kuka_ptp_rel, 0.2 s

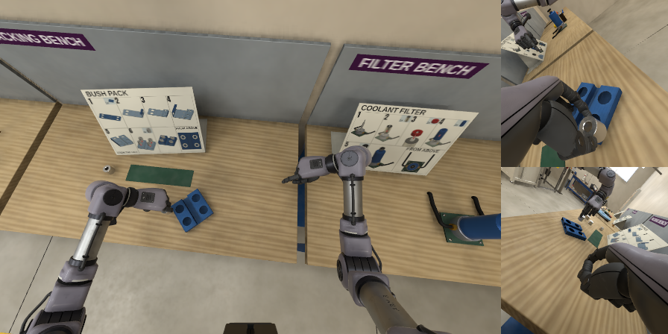R joints 12 12 102 61 -104 -71, 439 -190 122, 0 17 -98, 0 98 17, 0, tips 33 78 94, 26 110 121, 5 40 64, -11 37 58, -27 36 54. L joints -9 39 111 75 -88 -75, 334 331 82, 0 0 -100, 0 100 0, 16, tips 13 -24 124, 22 -65 126, 5 -45 63, -12 -42 56, -28 -40 51. Torso joints 604. Base. Head 0 69. Camera 216 0 831, 36 0 -93, 0 -100 0

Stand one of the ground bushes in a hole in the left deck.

R: PTP_REL {A1 -0.01, A2 -0.10, A3 0.00, A4 -0.07, A5 0.00, A6 -0.01}
L: PTP_REL {A1 2.09, A2 -7.37, A3 -0.32, A4 -6.46, A5 -4.04, A6 0.05}
L: GRIP(0.8)
